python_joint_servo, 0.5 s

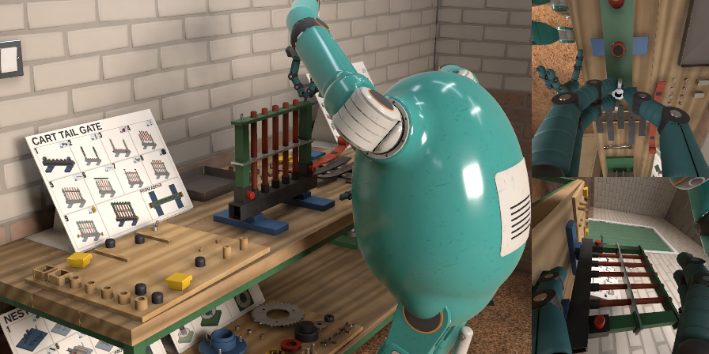R joints 70 81 -124 117 45 70 -10, 287 -174 962, 23 95 21, -23 -16 96, 126, tips 0 -75 146, 12 74 147, -12 74 147. L joints 133 2 -91 33 -52 98 55, 443 -172 1164, 0 0 -100, 100 -6 0, 6, tips 0 12 146, 12 -10 146, -12 -12 147. Torso joints 481. Base. Camera -721 1568 1523, 58 -77 -28, -80 -60 -1
right.servo_j([1.215, 1.411, -2.166, 2.037, 0.785, 1.225, -0.183])
right.gripper.move(0.126)
right.move_thumb(0.000, -0.075, 0.146)
right.move_index(0.012, 0.074, 0.147)
right.move_middle(-0.012, 0.074, 0.147)
left.servo_j([2.329, 0.043, -1.580, 0.583, -0.916, 1.711, 0.960])
left.gripper.move(0.006)
left.move_thumb(0.000, 0.012, 0.146)
left.move_index(0.012, -0.010, 0.146)
left.move_middle(-0.012, -0.012, 0.147)
torso.move(0.481)
base.move(0.000, 0.000, 0.000)

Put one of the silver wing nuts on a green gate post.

left.servo_j([2.323, 0.049, -1.582, 0.599, -0.918, 1.701, 0.965])
left.gripper.move(0.000)
left.move_thumb(0.000, 0.005, 0.143)
left.move_index(0.012, -0.008, 0.145)
left.move_middle(-0.012, -0.005, 0.144)
